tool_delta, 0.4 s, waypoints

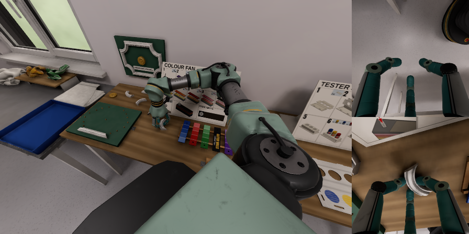R -89 525 436, 0 100 0, 50 0 -86, 24, tips 0 -19 147, 19 11 147, -17 9 146. L -688 469 2, 0 100 0, 99 0 12, 45, tips 0 30 147, 26 -15 146, -26 -15 146. Base. Head -39 47. Camera 541, 0 73 68, 100 0 0

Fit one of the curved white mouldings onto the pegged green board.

R498499466500500500485t500504499i494496497m504501498 L500500500500500500501t500501500i500500500m500500500 B500500500
